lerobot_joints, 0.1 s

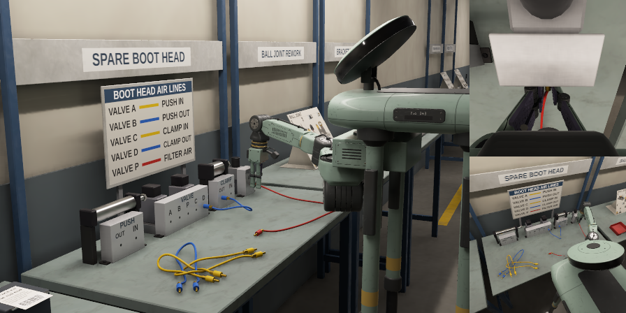R joints 69 99 -83 49 93 -97 -18, 728 -461 50, 7 1 -100, 0 -100 -1, 14. Torso joints 606. Base. Camera -281 1595 576, 47 -87 -18, -88 -47 -2
{"j1.pos": 68.6, "j2.pos": 98.6, "j3.pos": -82.5, "j4.pos": 49.3, "j5.pos": 93.5, "j6.pos": -97.4, "j7.pos": -18.5, "grip.pos": 11, "t1.pos": 606.0, "forward.pos": 0.0, "left.pos": 0.0, "turn_left.pos": 0.0}

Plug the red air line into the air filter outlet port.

{"j1.pos": 66.9, "j2.pos": 98.6, "j3.pos": -82.5, "j4.pos": 47.3, "j5.pos": 93.0, "j6.pos": -96.3, "j7.pos": -18.8, "grip.pos": 0, "t1.pos": 606.0, "forward.pos": 0.0, "left.pos": 0.0, "turn_left.pos": 0.0}
